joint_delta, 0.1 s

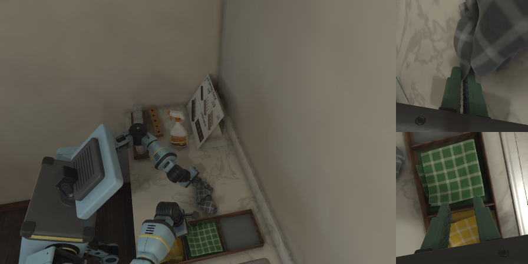R joints 142 30 -103 100 -86 77 64, 553 -112 188, 37 4 -93, 10 -99 0, 30. L joints 114 39 -100 97 -135 79 3, 644 256 33, 60 29 -75, -67 -33 -67, 5. Torso joints 426. Base. Camera 512 -706 1396, 9 70 -71, 99 -12 1

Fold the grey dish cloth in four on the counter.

L500499500501500502502495 B500500500
